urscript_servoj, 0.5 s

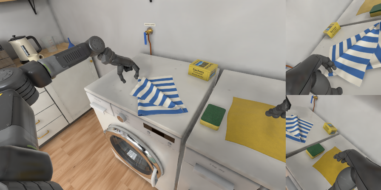R joints 112 47 -81 124 -104 71 -115, 459 -71 144, 2 20 -98, 94 34 9, 96, tips 15 -13 123, 21 106 124, 4 106 126, -13 107 121, -28 101 104. L joints 121 73 -111 74 121 -56 -38, 564 481 67, 8 -5 -100, -86 51 -9, 48, tips 15 -15 125, 24 -78 125, 6 -78 125, -10 -40 66, -21 -39 60. Torso joints 186. Head 36 32. Camera 146 55 429, 59 50 -63, 58 -81 -9
servoj([1.9544, 0.8164, -1.4082, 2.1602, -1.8196, 1.2384, -2.0103]) # right
rq_move(0) # right
set_thumb([0.015, -0.013, 0.123]) # right
set_index([0.021, 0.106, 0.124]) # right
set_middle([0.004, 0.106, 0.126]) # right
set_ring([-0.013, 0.107, 0.121]) # right
set_little([-0.028, 0.101, 0.104]) # right
servoj([2.1151, 1.2769, -1.9423, 1.2863, 2.1040, -0.9822, -0.6686]) # left
rq_move(128) # left
set_thumb([0.015, -0.015, 0.125]) # left
set_index([0.024, -0.078, 0.125]) # left
set_middle([0.006, -0.078, 0.125]) # left
set_ring([-0.010, -0.040, 0.066]) # left
set_little([-0.021, -0.039, 0.060]) # left
set_torso([0.186])
set_head([0.6335, 0.5524])

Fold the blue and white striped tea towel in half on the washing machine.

set_index([0.021, 0.106, 0.125]) # right
set_middle([0.004, 0.106, 0.125]) # right
set_ring([-0.012, 0.107, 0.121]) # right
set_little([-0.028, 0.104, 0.102]) # right
servoj([2.1025, 1.3007, -1.9482, 1.3535, 2.0766, -0.9325, -0.6170]) # left
set_middle([0.006, -0.079, 0.126]) # left
set_head([0.6325, 0.5524])
